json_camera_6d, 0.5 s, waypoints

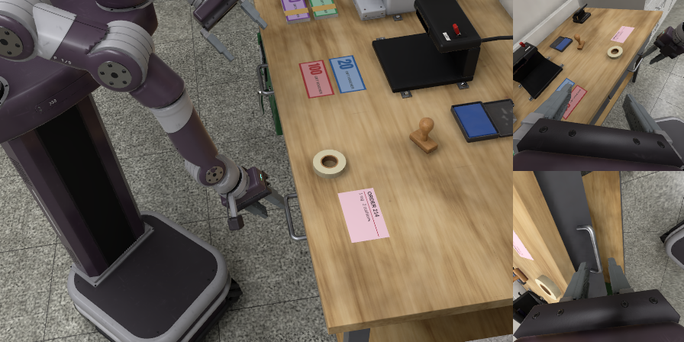R 32 76 1235, 57 39 72, -80 47 38, 36. L -24 -295 1283, 70 70 12, -71 71 -2, 94. Camera 1771, -9 -65 -75
{"right": {"position": [0.032, 0.076, 1.235], "rotation": [0.189, 0.795, -0.576, -0.799, 0.465, 0.381], "gripper": 0.036}, "left": {"position": [-0.024, -0.295, 1.283], "rotation": [0.103, 0.071, -0.992, -0.708, 0.706, -0.024], "gripper": 0.094}}

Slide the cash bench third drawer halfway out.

{"right": {"position": [0.076, 0.101, 1.289], "rotation": [0.193, 0.803, -0.564, -0.797, 0.464, 0.387], "gripper": 0.036}, "left": {"position": [-0.024, -0.295, 1.283], "rotation": [0.102, 0.070, -0.992, -0.708, 0.706, -0.023], "gripper": 0.094}}
